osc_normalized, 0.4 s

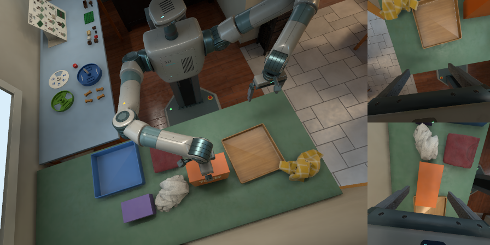R 689 -15 316, 0 0 -100, -100 1 0, 128. L 426 361 297, 0 0 -100, 0 -100 0, 128. Base. Camera 870 -8 1244, -40 -5 -91, 23 96 -16

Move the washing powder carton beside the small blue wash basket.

[0.008, 0.017, -0.307, 0.000, 0.000, 0.000, -1.00, 0.000, 0.000, 0.000, 0.000, 0.000, 0.000, -1.00, 0.000, 0.000, 0.000]
